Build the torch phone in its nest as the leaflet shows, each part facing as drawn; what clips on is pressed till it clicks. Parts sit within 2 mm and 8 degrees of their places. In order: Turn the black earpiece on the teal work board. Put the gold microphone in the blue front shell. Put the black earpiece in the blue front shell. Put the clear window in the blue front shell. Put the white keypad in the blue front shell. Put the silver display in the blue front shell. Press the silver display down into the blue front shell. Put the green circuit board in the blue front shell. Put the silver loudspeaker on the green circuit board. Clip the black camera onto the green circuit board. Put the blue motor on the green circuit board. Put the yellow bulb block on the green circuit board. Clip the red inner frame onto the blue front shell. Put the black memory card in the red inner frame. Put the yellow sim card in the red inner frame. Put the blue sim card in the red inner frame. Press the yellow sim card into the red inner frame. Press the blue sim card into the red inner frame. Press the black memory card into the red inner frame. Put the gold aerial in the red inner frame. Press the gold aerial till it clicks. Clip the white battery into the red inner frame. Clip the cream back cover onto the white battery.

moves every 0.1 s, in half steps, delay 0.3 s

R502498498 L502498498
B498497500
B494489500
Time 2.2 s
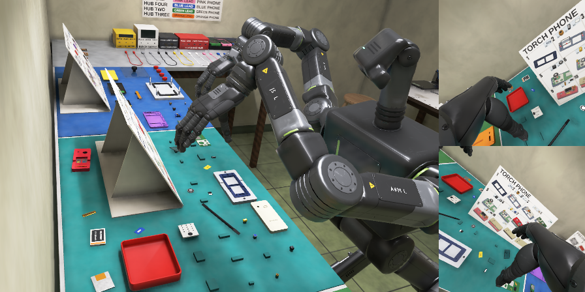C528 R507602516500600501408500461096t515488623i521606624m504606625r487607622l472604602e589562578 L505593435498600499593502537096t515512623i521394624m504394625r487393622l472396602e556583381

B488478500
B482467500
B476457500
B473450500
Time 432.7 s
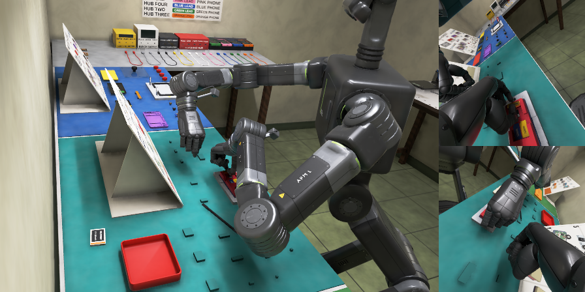C528 R496647501499600500538500408000t521544580i518548625m506544575r490540566l477538560e536597579 L524652493499600502546502411000t517464606i519442608m507457574r490460566l479461559e536622398

L502500500500492500500
hold
hold
L502498500
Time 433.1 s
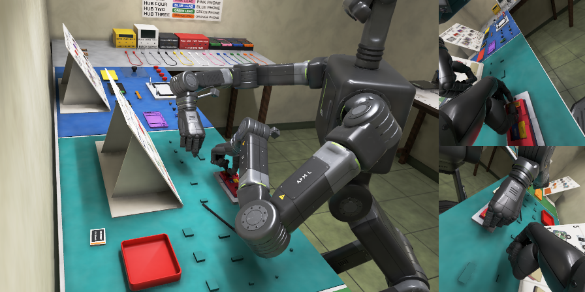C528 R496647501499600500538500408000t521544580i518548625m506544575r490540566l477538560e536597579 L525652493499600503554503416000t517464606i519442608m507457574r490460566l479461559e537623399

hold
hold
L502498500500496500500
L502498500500492500500
L502498500500490500500
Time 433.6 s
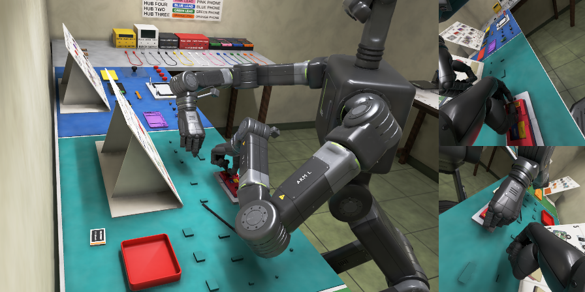C528 R496647501499600500538500408000t521544580i518548625m506544575r490540566l477538560e536597579 L525652493499600502555503416000t517463606i519442608m507457574r490460566l479461559e537624399

L502498500500490500500
L500498500500490502500
L500498502500490502500
L502498500498490500500
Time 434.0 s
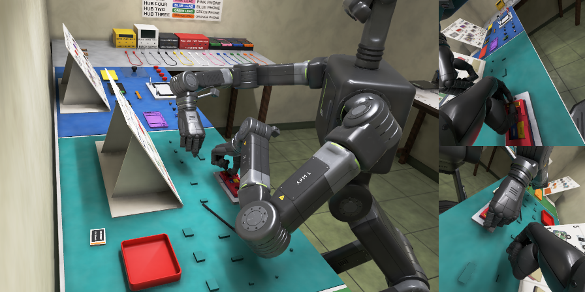C528 R496647501499600500538500408000t521544580i518548625m506544575r490540566l477538560e536597579 L525652493499600502559502419000t517463606i519442608m507457574r490460566l479461559e537624400

L502498500498492500500
L502498500500494500500
hold
hold
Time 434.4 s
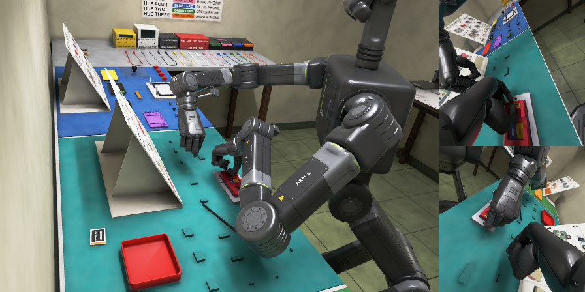C528 R496647501499600500538500408000t521544580i518548625m506544575r490540566l477538560e536597579 L525652493499600502564502424000t517464606i519442608m507457574r490460566l479461559e538626401

hold
L502500502
hold
hold
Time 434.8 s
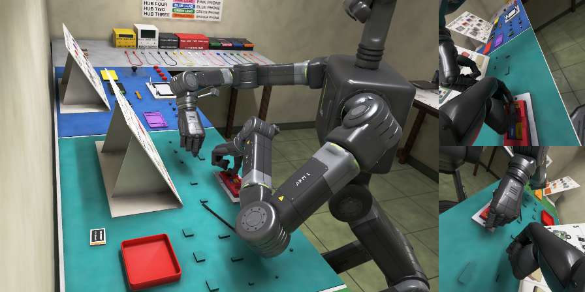C528 R496647501499600500538500408000t521544580i518548625m506544575r490540566l477538560e536597579 L525652493498600502566503425000t517464606i519442608m507457574r490460566l479461559e538626402

hold
hold
L500500502
hold
hold
Lt501501501
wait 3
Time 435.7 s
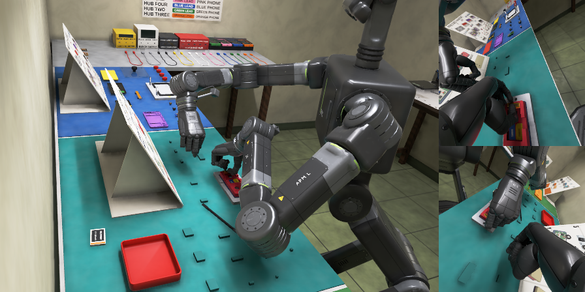C528 R496647501499600500538500408000t521544580i518548625m506544575r490540566l477538560e536597579 L525652494498600502566503425000t517464606i519442608m507457574r490460566l479461559e538626402

hold
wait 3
L502494500
L504484498
L506470479500504500500
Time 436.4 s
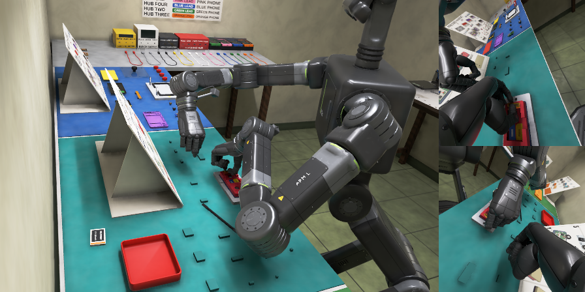C528 R496647501499600500538500408000t521544580i518548625m506544575r490540566l477538560e536597579 L525652494498600502566503425000t518464606i519442608m507457574r490460566l479461559e538626402

L507458457500508500500t500499500
L506460435500512500500
L507472425500514500500t499503500i499497500
L497484420t499509500i499491500
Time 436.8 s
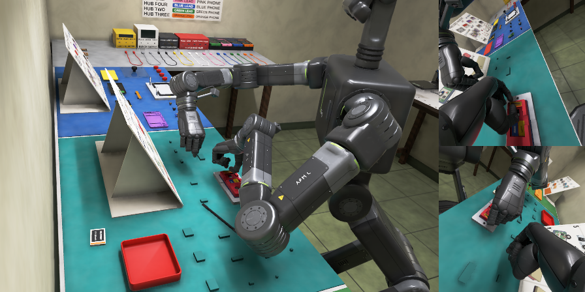C528 R496647501499600500538500408000t521544580i518548625m506544575r490540566l477538560e536597579 L526649491499600502565502424000t518464607i519442608m507457574r490460566l479461559e537625401

L486490419500502500500t499514500i498486500
L478492420500496500500t499513499i498487499
L476492420500494500500t499509500e547440424
L474494420498494500500e550436430
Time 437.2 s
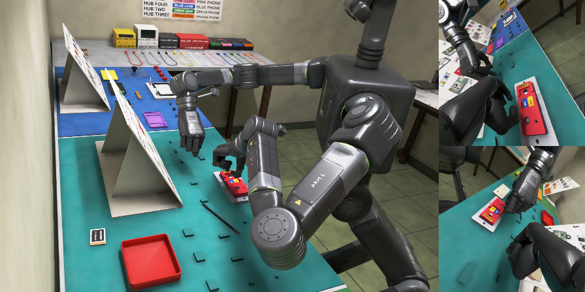C528 R496647501499600500538500408000t521544580i518548625m506544575r490540566l477538560e536597579 L525644476499600502559503419007t517469607i518437608m507457574r490460566l479461559e542617385

L474494418498494500500i500499500
L474494418500494500500t500501500
L476494418500494500500
L474494420500494500500
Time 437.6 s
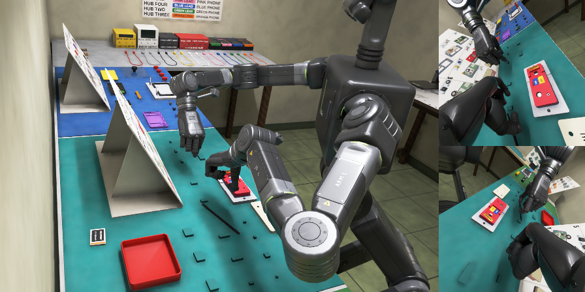C528 R496647501499600500538500408000t521544580i518548625m506544575r490540566l477538560e536597579 L520643460498600502562502421024t516480607i516426607m507457574r490460566l479461559e552605370

L477494426500494500500
L484494452
L496496482500498500500
hold
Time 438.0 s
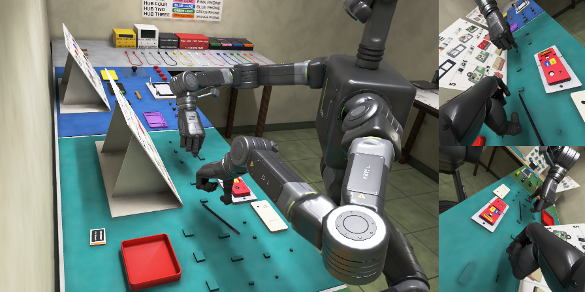C528 R496647501499600500538500408000t521544580i518548625m506544575r490540566l477538560e536597579 L515642445498600502565502424024t517481607i516426607m507457574r490460566l479461559e563593359

hold
hold
hold
L502498504
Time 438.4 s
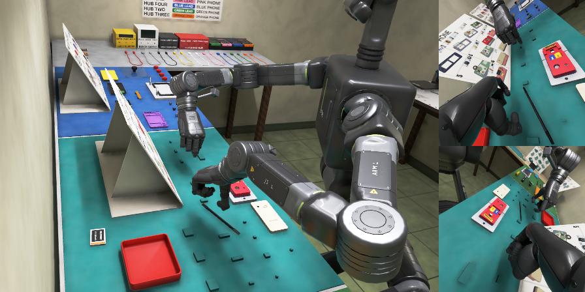C528 R496647501499600500538500408000t521544580i518548625m506544575r490540566l477538560e536597579 L513642439499600502566503425024t517481607i516426607m507457574r490460566l479461559e568588357

hold
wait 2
R518498500489500495500
R532500496477500491500
R540502495470500487500
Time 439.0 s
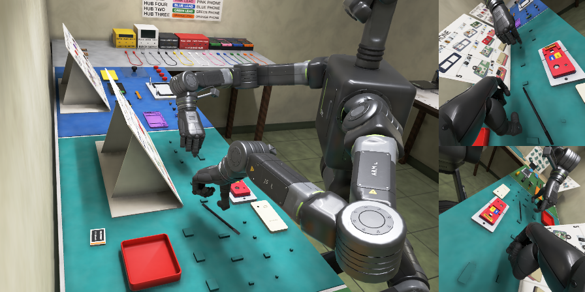C528 R496647501499600500538500408000t521544580i518548625m506544575r490540566l477538560e536597579 L513642439499600502566502425024t517481607i516426607m507457574r490460566l479461559e567588357

R542502495468500488500
R542502495470500487500
R541502493470500487500
R539502493470500487500
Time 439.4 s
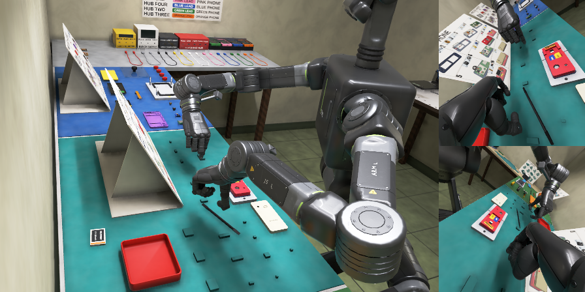C528 R501647499505599488538487408000t521544580i518548625m506544575r490540566l477538560e539601583 L513642439499600502566502425024t517481607i516426607m507457574r490460566l479461559e567588357

R539502493470500487500
R540504495470500487500
R542510495470500487500
R542518495470500487500e539542509
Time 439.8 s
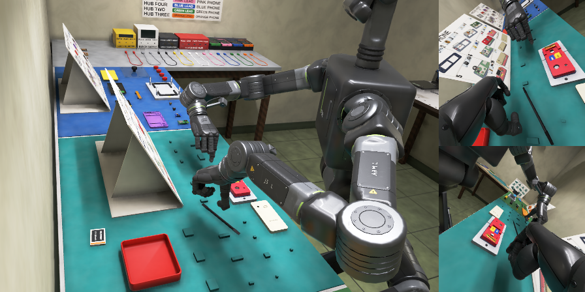C528 R510647495514593465536463414000t521544580i518548625m506544575r490540566l477538560e546610587 L513642439499600502566503425024t517481607i516426607m507457574r490460566l479461559e567588357

R540524495471500489500e539540505
R528518497481500492500
hold
R502500500
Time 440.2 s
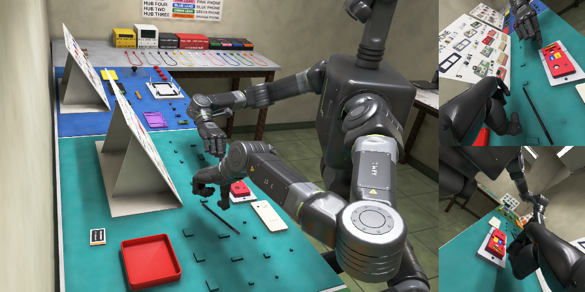C528 R519648492521582447532443424000t521544580i518548625m506544575r490540566l477538560e553618589 L513642439499600502566502425024t517481607i516426607m507457574r490460566l479461559e567588357

R500498500500500500500
hold
hold
hold
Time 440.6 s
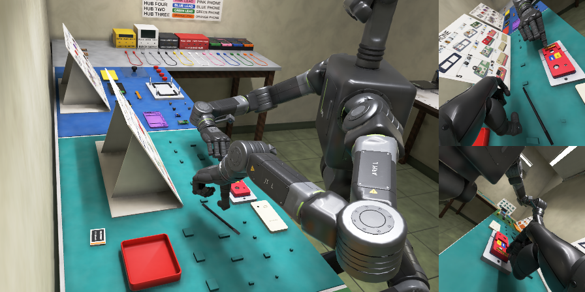C528 R521649491523579443530438427000t521544580i518548625m506544575r490540566l477538560e557622589 L513642439499600502566502425024t517481607i516426607m507457574r490460566l479461559e567588357

R500502502
R500504504
R502506502
R500504502
R500502502
hold
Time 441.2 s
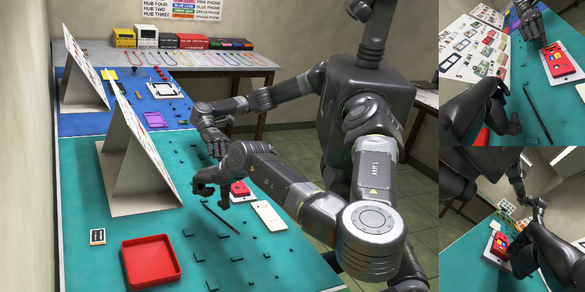C528 R521650492523579443530438427000t521544580i518548625m506544575r490540566l477538560e557622589 L513642439499600502566502425024t517481607i516426607m507457574r490460566l479461559e567588357

R502500502
R502502502
hold
R500502502
Ri499500500
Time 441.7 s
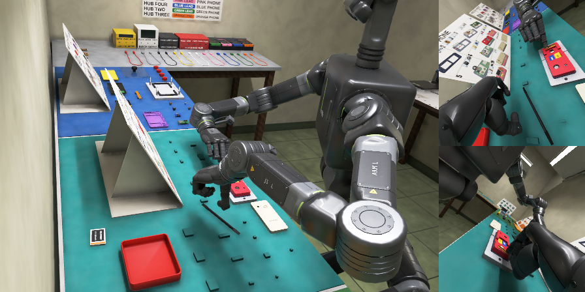C528 R521651492523579443530438427000t521544580i518548625m506544575r490540566l477538560e557622589 L513642439499600502566502425024t517481607i516426607m507457574r490460566l479461559e567588357

R502502500
R502498502
hold
R500498502
hold
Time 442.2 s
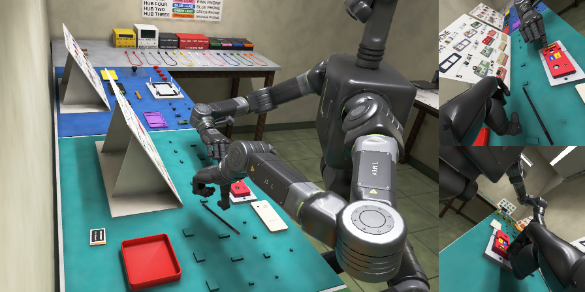C528 R521651492523579443530438427000t521544580i517548625m506544575r490540566l477538560e557622589 L513642439499600502566502425024t517481607i516426607m507457574r490460566l479461559e567588357

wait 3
R502500500i500499500
hold
R502498500
R502498500
R502500500
